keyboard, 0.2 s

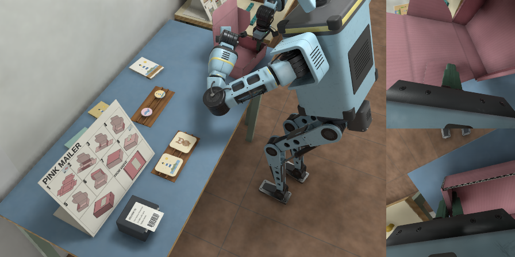R 354 1200 1568, 0 100 1, -59 1 -81, 9. L 145 1068 1468, -4 57 82, 2 82 -57, 0. Base. Camera 2041, 0 77 64, 100 0 0

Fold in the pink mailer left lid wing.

R> x9 L> a1 w5
